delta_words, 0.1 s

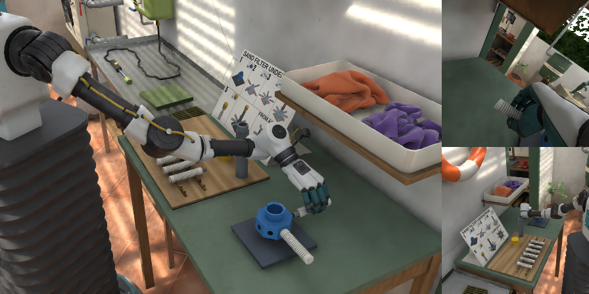R 259 766 930, 25 95 -16, 55 -28 -79, 18, tips 15 28 124, 21 62 125, 4 61 125, -12 59 122, -28 58 109. Base. Camera 832, 0 53 85, 100 1 0

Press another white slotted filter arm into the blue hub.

R near 1 close 15t498522493i500490497m501494497r501495498l501500499 B500500500
